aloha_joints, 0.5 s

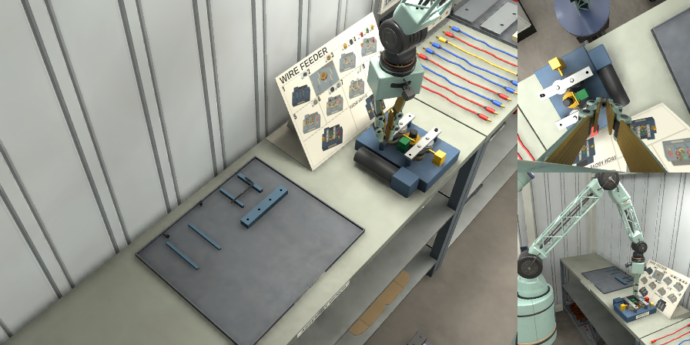R joints 13 40 115 -1 25 -156, 701 -151 893, -1 0 -100, 58 81 -1, 15. Torso joints 146. Base. Camera 122 929 2099, 46 -46 -76, -73 -69 -3
[0.219, 0.702, 2.015, -0.011, 0.429, -2.727, 0.08, 0.146, 0.000, 0.000, 0.000]

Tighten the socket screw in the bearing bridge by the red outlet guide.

[0.218, 0.702, 2.015, -0.013, 0.428, -2.891, 0.00, 0.146, 0.000, 0.000, 0.000]
